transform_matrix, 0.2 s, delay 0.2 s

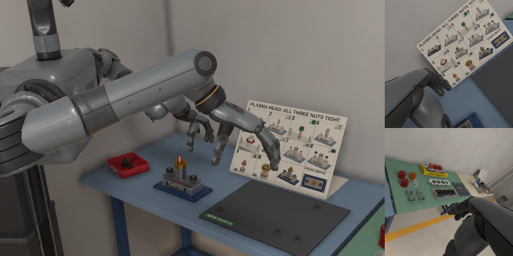R 543 -270 439, 0 0 -100, 100 0 0, 96, tips 17 -13 122, 29 106 123, 6 107 125, -18 107 121. L 387 370 208, 1 -1 -100, -59 -81 0, 80, tips 16 1 123, 28 -95 125, 6 -95 124, -13 -41 66. Camera 550 -1168 853, -11 93 -35, 99 10 -7
right matrix: 0.000 1.000 0.000 0.543 1.000 0.000 0.000 -0.270 0.000 0.000 -1.000 0.439; gripper: 0.096; thumb: 0.017 -0.013 0.122; index: 0.029 0.106 0.123; middle: 0.006 0.107 0.125; ring: -0.018 0.107 0.121
left matrix: 0.808 -0.589 0.008 0.387 -0.589 -0.808 -0.006 0.370 0.009 0.000 -1.000 0.208; gripper: 0.080; thumb: 0.016 0.001 0.123; index: 0.028 -0.095 0.125; middle: 0.006 -0.095 0.124; ring: -0.013 -0.041 0.066

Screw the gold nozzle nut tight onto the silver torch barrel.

right matrix: 0.001 1.000 0.000 0.543 1.000 -0.001 0.000 -0.269 0.000 0.000 -1.000 0.439
left matrix: 0.815 -0.580 0.009 0.392 -0.580 -0.815 -0.007 0.367 0.011 0.001 -1.000 0.211; thumb: 0.017 0.001 0.123
